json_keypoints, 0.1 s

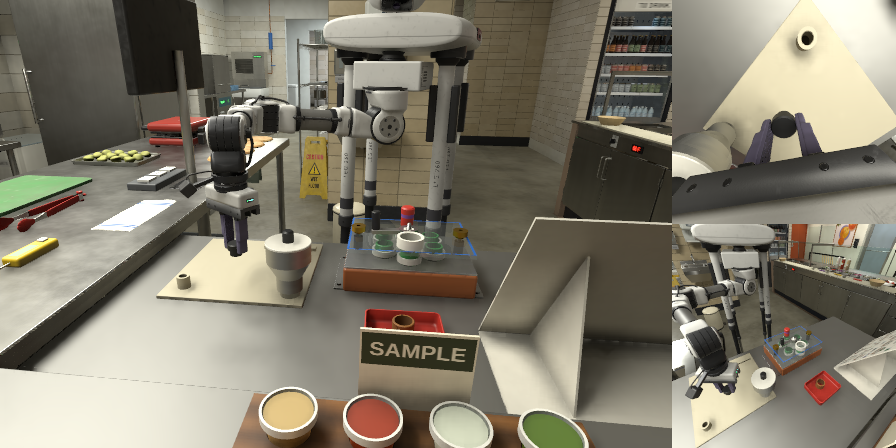R 810 -140 77, 0 0 -100, -30 -95 0, 31. Base. Camera 1449 338 418, -87 -35 -36, -38 93 1
{"arm": {"points": [809.5, -140.3, 197.4, 817.5, -116.0, 77.4, 802.0, -164.7, 77.4]}, "base": [0.0, 0.0, 0.000]}

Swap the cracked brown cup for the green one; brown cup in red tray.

{"arm": {"points": [796.4, -109.7, 232.4, 800.8, -89.2, 112.4, 792.6, -130.4, 112.5]}}
